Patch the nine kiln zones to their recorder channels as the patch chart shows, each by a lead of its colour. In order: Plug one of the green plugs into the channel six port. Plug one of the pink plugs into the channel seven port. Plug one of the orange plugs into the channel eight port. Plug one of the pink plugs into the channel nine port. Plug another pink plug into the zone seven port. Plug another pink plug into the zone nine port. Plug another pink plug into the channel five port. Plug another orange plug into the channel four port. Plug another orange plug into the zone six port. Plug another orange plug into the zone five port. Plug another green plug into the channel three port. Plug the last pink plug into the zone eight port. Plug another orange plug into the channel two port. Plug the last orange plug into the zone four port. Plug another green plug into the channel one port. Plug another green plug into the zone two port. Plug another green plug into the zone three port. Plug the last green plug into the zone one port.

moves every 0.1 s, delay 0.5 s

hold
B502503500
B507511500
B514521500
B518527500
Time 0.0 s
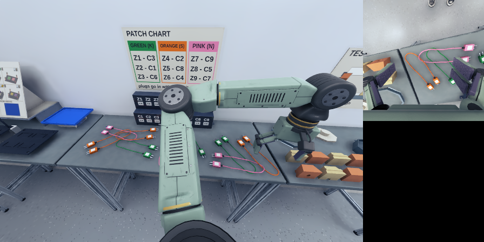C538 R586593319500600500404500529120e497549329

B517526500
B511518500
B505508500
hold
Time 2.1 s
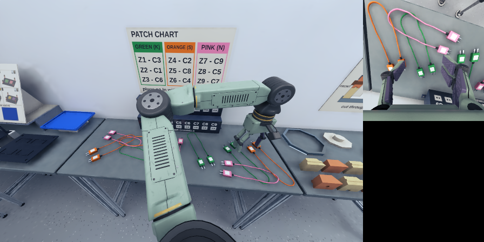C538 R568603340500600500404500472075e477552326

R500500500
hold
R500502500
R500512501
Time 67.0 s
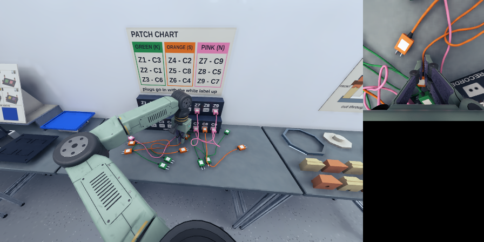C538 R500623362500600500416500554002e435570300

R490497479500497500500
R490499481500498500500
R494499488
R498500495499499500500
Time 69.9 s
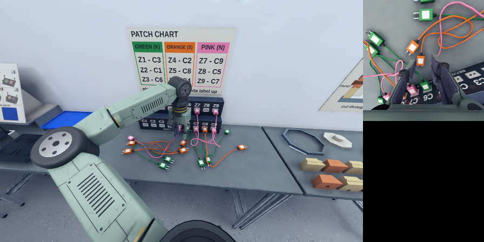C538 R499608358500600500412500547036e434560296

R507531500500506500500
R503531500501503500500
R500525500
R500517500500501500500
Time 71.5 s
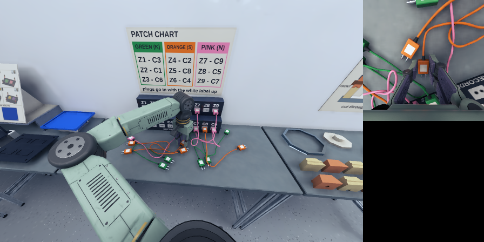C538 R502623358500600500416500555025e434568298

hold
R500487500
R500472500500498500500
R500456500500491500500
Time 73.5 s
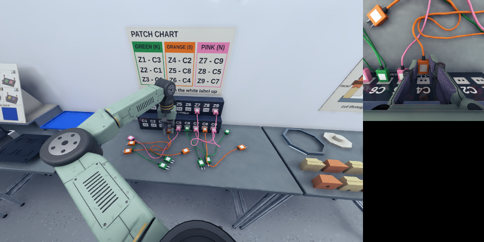C538 R483615373500600500400500508024e434563297

hold
R500501502
R500501504500499500500
R501501506
R501501507
R501500508
R500500509
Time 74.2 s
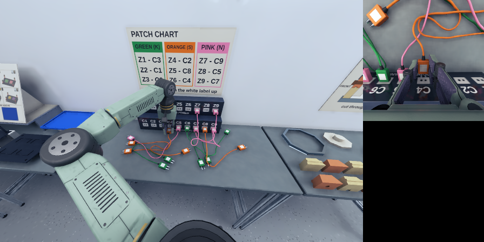C538 R483615373500600500400500508024e434563297

R501500511
R501501512
R501501511
R501502512
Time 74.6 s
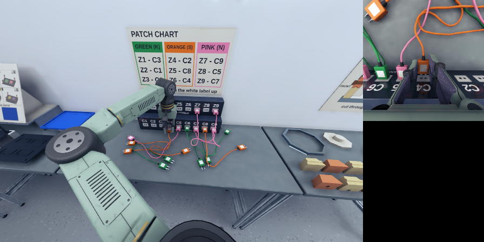C538 R483615376500600500400500507024e436564299

hold
R501502508
hold
hold
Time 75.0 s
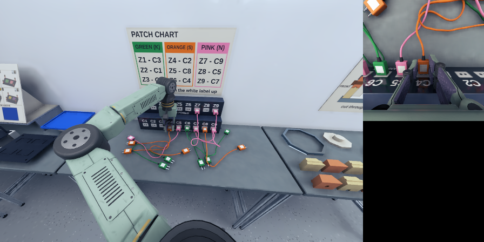C538 R483615379500600499400500507024e438564302

R500502503
R500502499
R500501498
R500501498
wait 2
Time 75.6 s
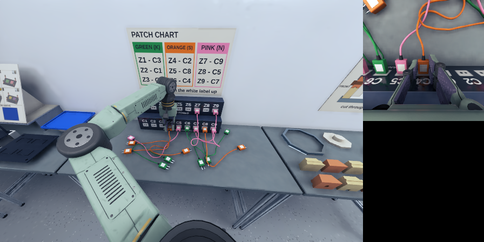C538 R483615380500600499400500507024e438564303

R500501500499500500512
hold
R500501501
R500500501
hold
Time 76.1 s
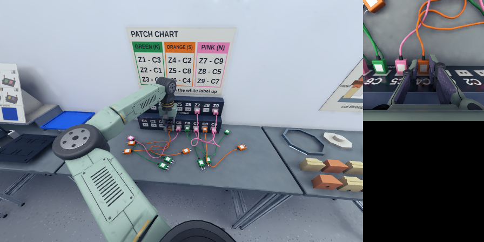C538 R483615379500600501400500507024e437564301

hold
hold
hold
R500489498500490500500
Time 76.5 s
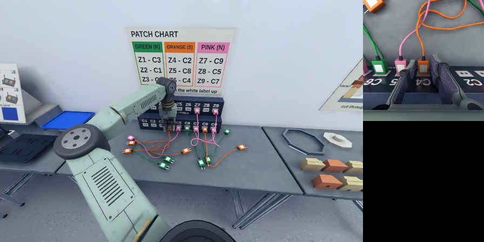C538 R483615379500600500400500507036e438564302

R500479496500479500500
R500477496500467500500
R500484496500459500500
R501488495500455500500e501482494
R503490494500454500500
R504491493500454500500
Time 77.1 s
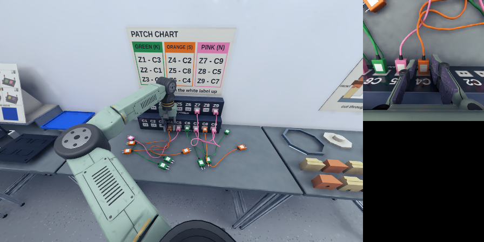C539 R483612379500600500400500497036e438561301

R505493492500455499500
R505494492500454499500
R506495491500454500500
R506497490500455500500e499497496
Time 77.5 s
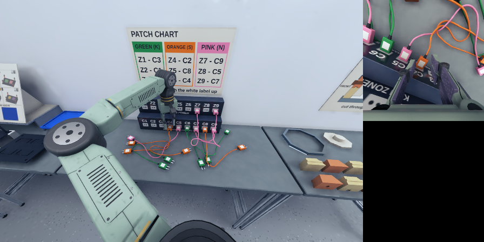C539 R483606377500600500413500450036e438556299

R507497490500454500500e498499496
R506498491500455499500e496505498
R506497491500455500500e497502497
R506499490499454500500e498497495
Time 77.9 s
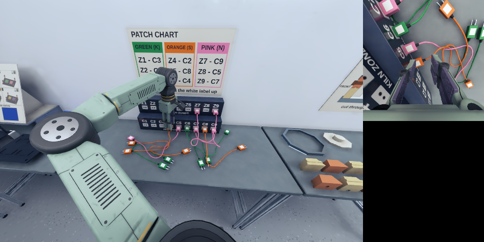C538 R485603374500600500470500405036e439549296

R506499490499454500500e498500497
R506498490500455500500e497501497
R507499490500454500500e498498496
R507499491500454500500e498500497
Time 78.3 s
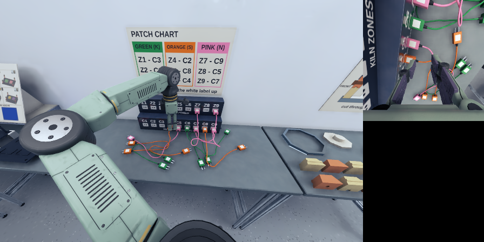C538 R488602370500600501534501406036e438550295

R506499491500455500500e499498497
R506499490500454499500e497502497
R506498490500455499500e498500497
R507499490500454499500e500495496
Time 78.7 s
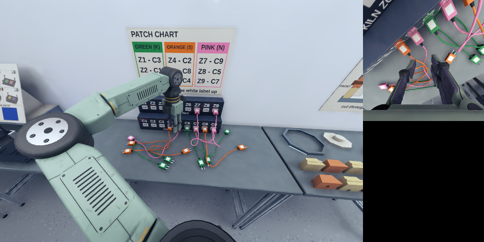C539 R491601365500600501585500447036e437548293

R507499491499454500500e499499498
R507499490499454500500e499499498
R506499490500455500500e498502499
R506498490500454500500e499500498
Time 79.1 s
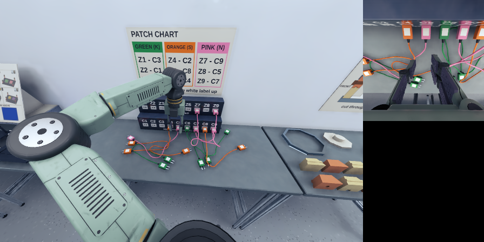C538 R493601362500600501600500501036e436548292

R507499490500454499500e500498498
R506499491499455499500e499501499
R506498490499454500500e500496497
R508499488500454500500e502489494
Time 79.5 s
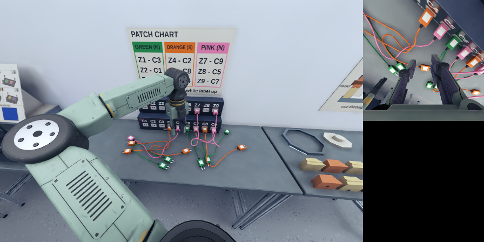C538 R496600358500600500579500562036e436548291

R510499486500456500500e500495496
R511500485500469499500e498502499
R510501485499481499500e499500498
R506501490500492500500e500498498
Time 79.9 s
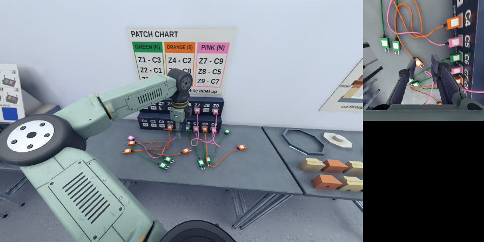C538 R499600353500600500517500599036e435547290

Re500499499
hold
hold
R500514500499500500500
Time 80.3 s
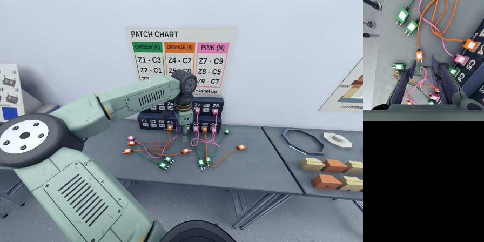C539 R503600348500600501464499593036e435545288

R501528499
R501537499499500500500
R500535500
R500534500
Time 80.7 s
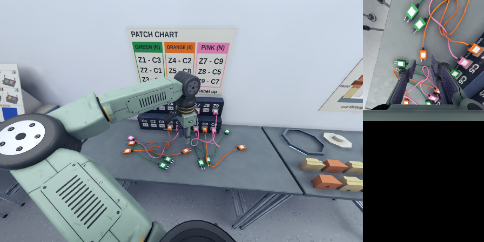C538 R504600346500600501460499592036e435545287

R500530500
R500523499
R500515500
R500507500
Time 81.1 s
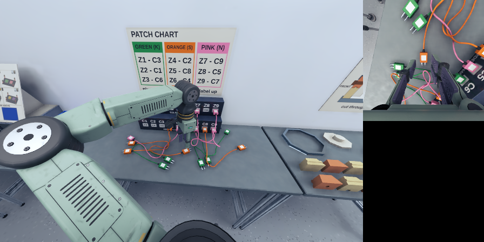C538 R504611346500600499460501592036e434550289

R500503500
hold
R500501500500500500464
hold
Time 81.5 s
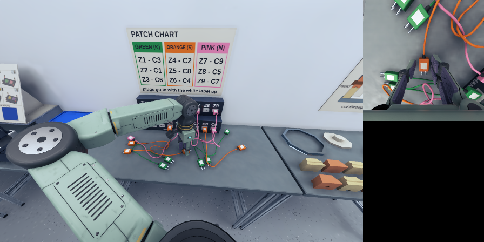C538 R504622345500600499460501592036e433554291

hold
hold
hold
hold
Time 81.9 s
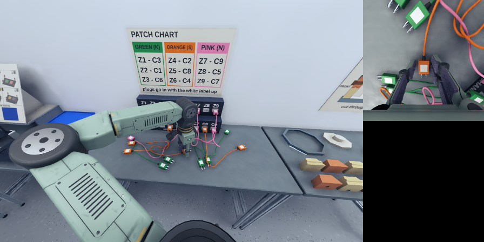C538 R504624346500600500460500592036e433554291

hold
hold
hold
hold
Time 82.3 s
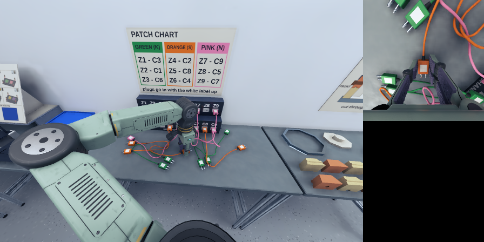C538 R504624346500600500460500592024e433554291

R500488500500504500500e499500499
R499475500500509500500
R498466500500519500500
R497466500499529500500
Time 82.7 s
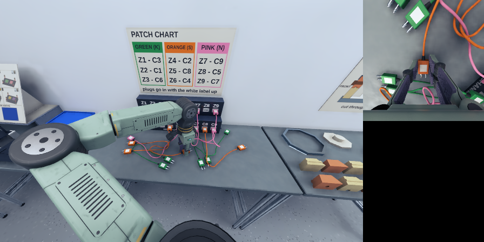C538 R504624346500600500460500592024e433554291

R496471500499538500500
R493478499500544500500
R491484499500545500500e494515499
R489485498500547500500
